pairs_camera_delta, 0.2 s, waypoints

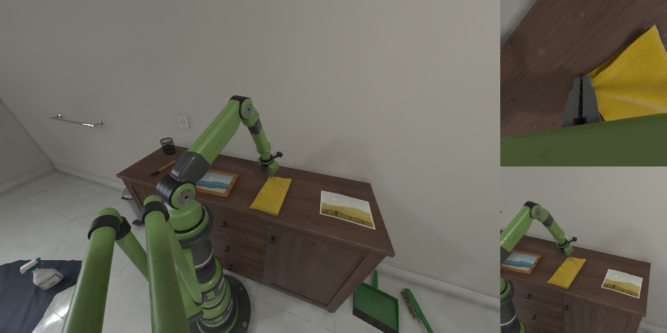R 123 58 964, 25 63 73, 69 41 -59, 2. Camera 604, 0 -82 -57

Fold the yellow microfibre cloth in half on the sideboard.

position x=+0 y=+1 z=+1 rotation rx=+0.0 ry=-0.1 rz=+0.1 grip=-2
